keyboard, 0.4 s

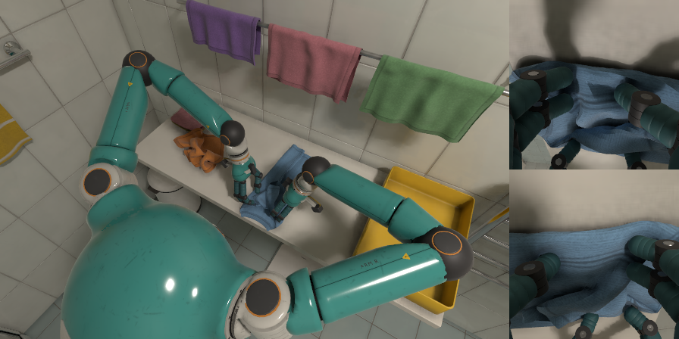R 71 785 455, -29 95 13, -57 -7 -82, 52, tips 0 -35 146, 12 34 147, -12 33 147. L -24 786 501, 22 94 -25, 56 8 83, 31, tips 0 24 145, 12 -24 146, -12 -24 147. Base. Camera 1667, -2 79 61, 100 2 0

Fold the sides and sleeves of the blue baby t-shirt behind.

R> d6 f1 s5 L> z2
